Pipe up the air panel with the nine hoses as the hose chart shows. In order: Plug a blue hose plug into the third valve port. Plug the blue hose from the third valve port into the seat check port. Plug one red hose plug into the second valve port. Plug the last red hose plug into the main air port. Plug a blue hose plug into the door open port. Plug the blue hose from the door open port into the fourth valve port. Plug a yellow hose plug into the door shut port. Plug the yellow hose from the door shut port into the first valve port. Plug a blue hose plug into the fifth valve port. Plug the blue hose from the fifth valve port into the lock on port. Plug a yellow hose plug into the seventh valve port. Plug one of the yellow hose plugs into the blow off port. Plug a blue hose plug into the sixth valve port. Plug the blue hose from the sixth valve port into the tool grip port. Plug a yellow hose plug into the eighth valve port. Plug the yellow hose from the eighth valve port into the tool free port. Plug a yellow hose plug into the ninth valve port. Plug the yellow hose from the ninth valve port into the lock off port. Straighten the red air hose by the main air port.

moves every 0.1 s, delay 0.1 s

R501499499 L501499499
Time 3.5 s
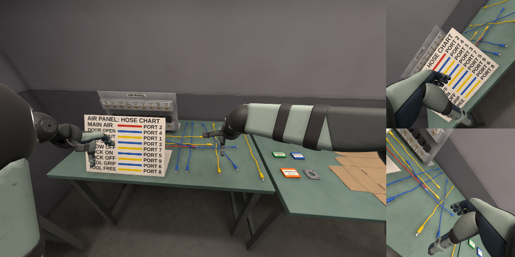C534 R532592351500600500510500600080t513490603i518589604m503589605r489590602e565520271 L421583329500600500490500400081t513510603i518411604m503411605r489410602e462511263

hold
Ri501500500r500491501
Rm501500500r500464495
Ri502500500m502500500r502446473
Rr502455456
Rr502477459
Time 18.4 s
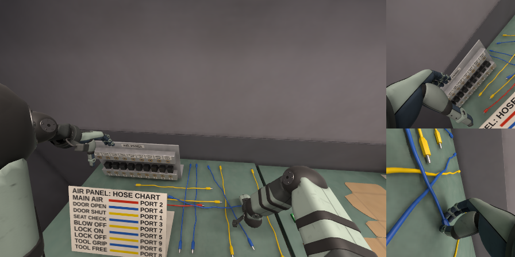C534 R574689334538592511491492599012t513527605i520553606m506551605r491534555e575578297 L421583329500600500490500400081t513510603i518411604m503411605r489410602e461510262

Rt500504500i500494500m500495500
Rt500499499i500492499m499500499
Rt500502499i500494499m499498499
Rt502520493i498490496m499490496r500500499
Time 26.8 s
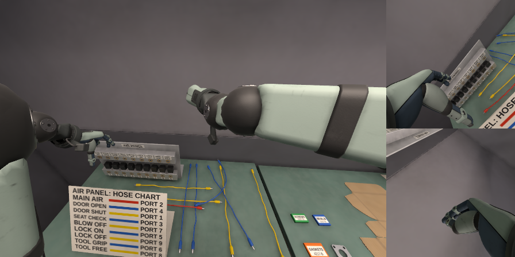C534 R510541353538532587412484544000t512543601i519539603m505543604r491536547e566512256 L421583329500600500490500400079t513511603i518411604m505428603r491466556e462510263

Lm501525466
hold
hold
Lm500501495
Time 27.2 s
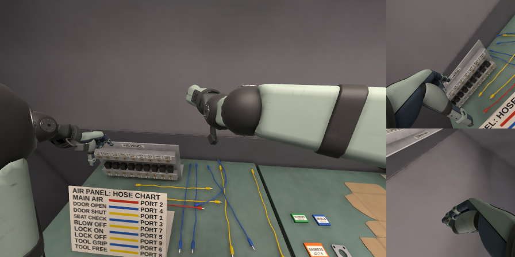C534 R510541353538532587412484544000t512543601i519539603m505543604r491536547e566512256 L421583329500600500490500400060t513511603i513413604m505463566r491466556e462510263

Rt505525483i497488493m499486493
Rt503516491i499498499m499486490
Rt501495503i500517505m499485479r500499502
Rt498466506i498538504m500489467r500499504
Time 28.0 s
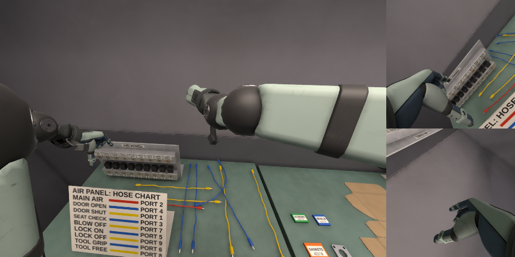C534 R510541353538532587412484544045t511501606i515582606m504535567r491534553e566512256 L421583329500600500490500400060t513511603i513413604m505464562r491466556e462510263

Rt501492498m501501497
Rm500501497
Ri500501500 B501500498
B505498488
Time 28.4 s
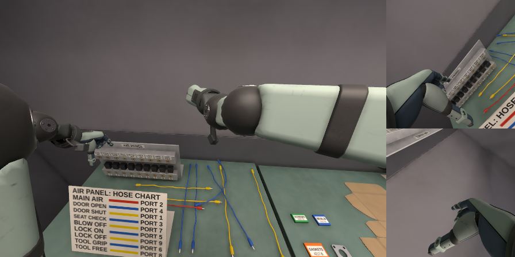C534 R510541353538532587412484544060t512490603i513588604m505537563r491534555e566512256 L421583329500600500490500400060t513511603i513413604m505464562r491466556e462510263

B511495472
B518493456
B523491444
B527489435
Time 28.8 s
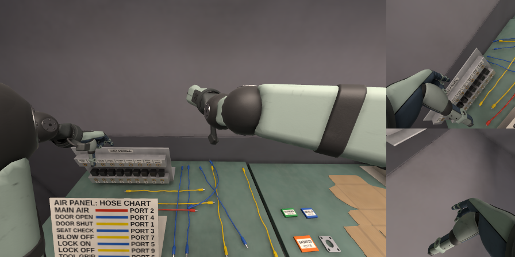C534 R511541353538532587412484544061t512489603i513589604m505537562r491534555e567512258 L422583330500600500490500400060t513511603i513413604m505464562r491466556e463511264

B529487429
B530487427
B528488431
B525489439
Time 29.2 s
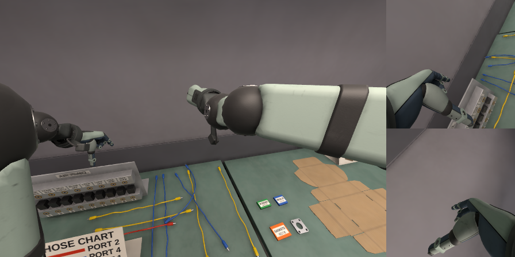C534 R510541353538532587412484544061t512489603i513589604m505537562r491534555e564512256 L421583329500600500490500400060t513511603i513413604m505464562r491466556e460510259

B520491450
B515494464
B508497480
hold
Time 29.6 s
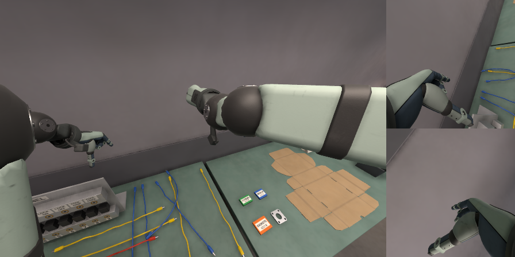C534 R510541352537532587412483544061t512489603i513589604m505537562r491534555e564512255 L421583328500600500490500400060t513511603i513413604m505464562r491466556e460510261

hold
hold
hold
hold
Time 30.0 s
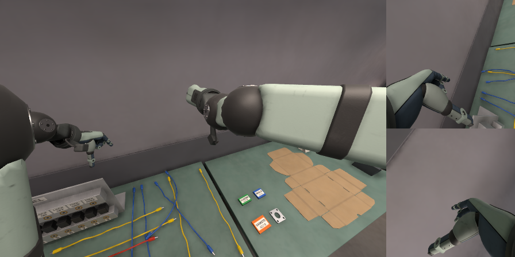C534 R510541353538532587412484544061t512489603i513589604m505537562r491534555e566512257 L421583329500600500490500400060t513511603i513413604m505464562r491466556e462511263

hold
hold
hold
hold
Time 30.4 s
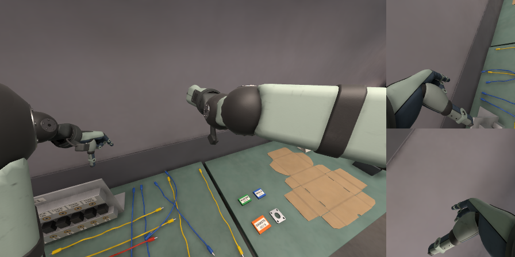C534 R510541353538532587412484544061t512489603i513589604m505537562r491534555e565512256 L421583329500600500490500400060t513511603i513413604m505464562r491466556e461510262

hold
R502502498499500502500t500507502i500498501 L504502502500501501500t500498501i500502501
R505506499497501504500t500510501i500495501 L509506507501502502500t500495501i500505501
R507510499495502507500t500513501i500492501 L514510511501503503500t500492501i500509501
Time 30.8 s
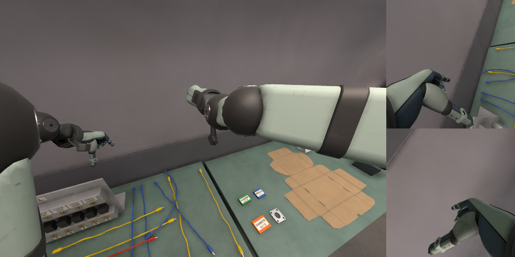C534 R510542353537533587412483544058t512492604i513588604m505537562r491534555e566512257 L422583330499600500489500401059t513510603i513414605m505464562r491466556e462511264

R508512498493502510500t500512500i500490501 L518513514502505503500t500490501i500510500
R509515497491502512500t500511500i500490500 L521516518502506504500t500490501i500510500
R510518497490503514500t500505500i500489500 L524519520503507505500i500510500
R510520496490503515500t500505500i500495500 L525521521503507506500t500494499i500511500
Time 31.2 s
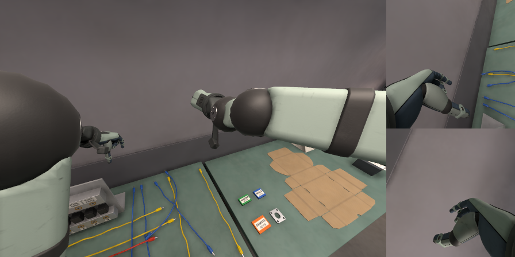C534 R514549352533551580418474551035t513507605i513574605m505537562r491534555e571514259 L430591338493600503481502402040t513498605i513427605m505464562r491466556e468515269

R510521496490503515500t500503500i500495500 L525523521503507505500t500493499i500511500e512512515
R509521496490503515500t500504500i500496500 L523523521503507505500t500492500i500504500e504508512
R508521497489503514500t501516498i501483498m500500498r500500499 L522523520503507505500t500491500i500504500e498505510
R507521496489503514500t500501500i499498500m500500501r500500501 L520523519503507505500t500490500i500503500e495505510
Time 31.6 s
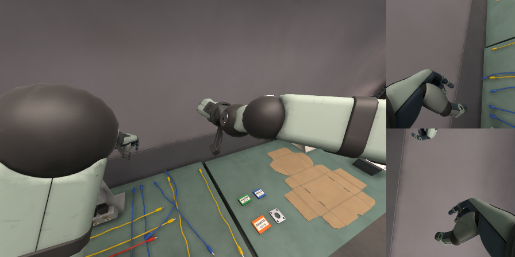C534 R517558351525566571426466558030t512510605i513569605m505537562r491534555e576516260 L439600347487599507472503404028t513491605i513436606m505464562r491466556e470518273

R506522495489503515500m500500501 L519524518504507505500t500494499i501511498m500500499r500500499e493506512
R506523495490503515500i499507501m500500501r500500501 L519525518504507506500t500502500i500502500m500499500r501500500e492507514
R506523496490502515500 L518525517503508506500t500501500r501500500e492509516
R506524496490502515500 L517525517503508505500t500499500i499498501m500500501r500500501e494512518
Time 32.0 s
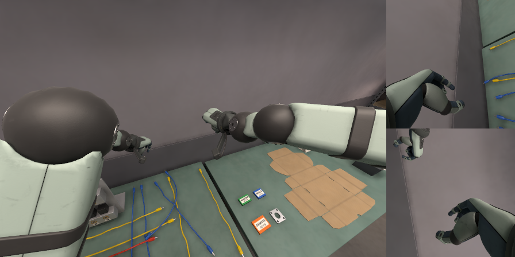C534 R519568349512580558436461566028t512512605i512567605m505537563r491534556e583521264 L447610355480597513462505408020t513485605i513442605m505463562r492466555e468520278

R505524496489503515500 L516525517503507505500t501484497i501514497m500500499r500500499e494514519
R504524495489503514500 L514525516503507505500t500498500i499500500m500501500r499500500
R503524494489503514500 L512526515503507505500t499500500i500497500
R503525494490503515500 L511527514503507506500t499505501m500500501
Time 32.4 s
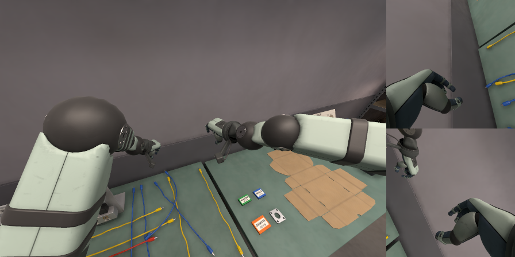C534 R520580347493590543449460576028t512511605i512568606m505537562r491534556e592529267 L453623364474594520450505413014t513480604i513443605m505464562r491466555e466528287

R504526495490503515500 L512527513503507506500e501522519
R503527495490503515500 L510527513503507505500e494521519
R502527494489502514500 L507527513503507505500
R500527494489502514500 L505528512503507505500
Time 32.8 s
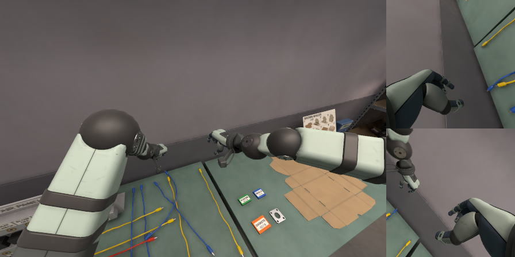C534 R521591345477592531460462583028t512511605i512568606m505537562r491534556e596535269 L457633369469592526443504418018t513482605i513439605m505463562r491466556e465534293

R500528494490503515500 L505528511503507505500
R500529493490503515500e514529508 L503527510503507505500
R499530492489503515500 L502528510503507506500
R498530492490503515500 L500528510503507505500
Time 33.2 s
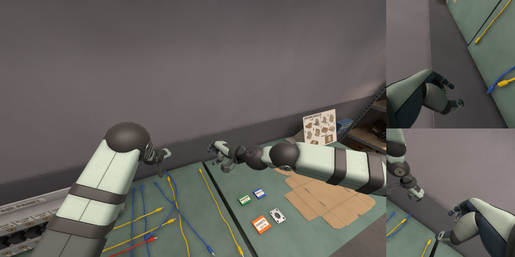C534 R521603342459589518471469590028t512511605i512568606m505537562r491534556e603546272 L459645375465588532434502425018t513482605i513439605m505463563r491466556e467545299

R497531493490503514500 L499529509503507505500
R495532492490503514500 L497529508502505503500
R494531492490503515500 L496529508
R494532491489503515500 L495530508
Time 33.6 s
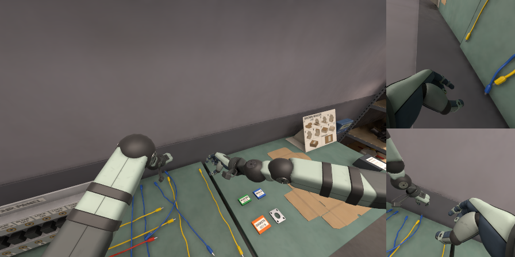C534 R518616339441581507481478596028t512511605i512568606m505537562r491534556e607557274 L458657379463585538428500431018t513482605i513439605m505463563r491466556e466557305

R494532491489503515500 L496532507
R494532491490503515500 L496532506
R493532491490502515500 L497532506
R493529492491502513500e499532504 L497529506
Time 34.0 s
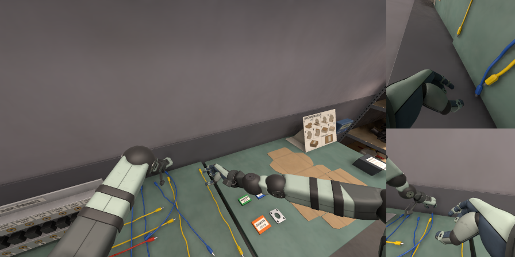C534 R516629335425566498488490599028t512511605i512568606m505537562r491534556e609569276 L457671383463585538428500431018t513482605i513439605m505463563r491466556e463570308

R493525493493502510500 L497524505
R494518494495502508500 L498517503
R496512495496501506500 L499510502
R498507496 L499506500
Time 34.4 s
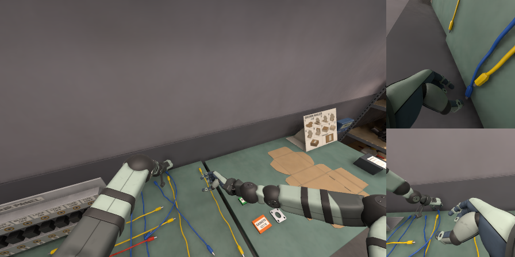C534 R513637333416554494492499600028t512511605i512568606m505537562r491534556e608578277 L456679385463585538428500431018t513482605i513439605m505463563r491466556e460580309

R499502498
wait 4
L500499498
hold
L500498498
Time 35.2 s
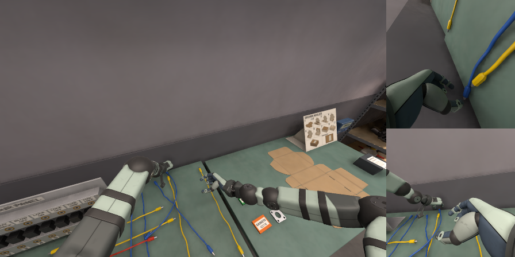C534 R513638332416553493492500600028t512511605i512568606m505537562r491534556e608580278 L456680385463585538428500431018t513482605i513439605m505463563r491466556e460582309

hold
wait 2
L499500499
L499501499
L499502498
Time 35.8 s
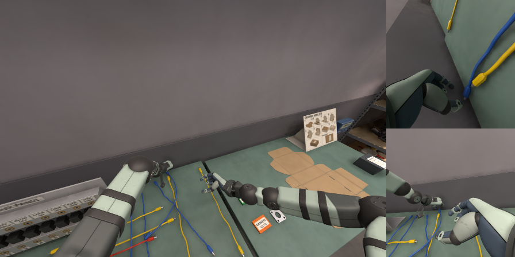C534 R513638332416553493492500600028t512511605i512568606m505537562r491534556e608580278 L456680385463585538428500431018t513482605i513439605m505463563r491466556e460582309

L500503498
L500504499
L500504499
L500504499
